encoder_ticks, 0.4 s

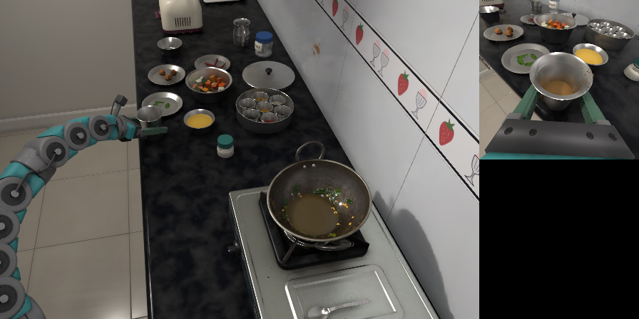R joints 5 4 -21 16 14 14 -149, 737 181 888, 87 -12 -48, -14 -99 0, 61. Torso joints 214. Camera 57 -563 1703, 60 38 -70, 54 -84 1
2106,2096,1813,2229,2202,2203,352,61,214

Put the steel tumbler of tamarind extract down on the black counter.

2107,2096,1813,2229,2202,2204,352,80,214
